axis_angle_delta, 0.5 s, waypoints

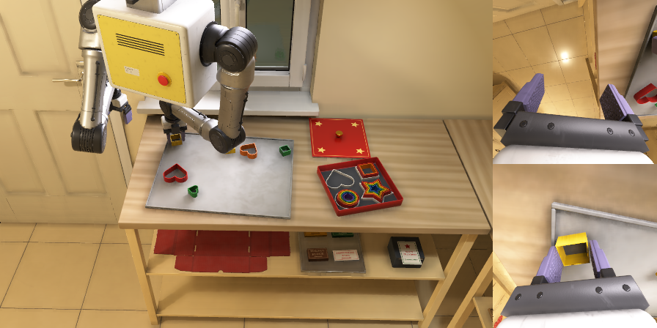R 203 121 33, 0 0 -100, 63 -78 0, 47. L 111 324 148, 0 0 -100, 0 -100 0, 94. Base. Camera -1067 -747 1319, 66 29 -69, 40 -92 0

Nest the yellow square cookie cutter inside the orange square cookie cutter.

right position: 0.0 0.0 0.9; gripper: 4.0
left position: 0.0 0.0 0.0
base: 0.0 0.0 0.0
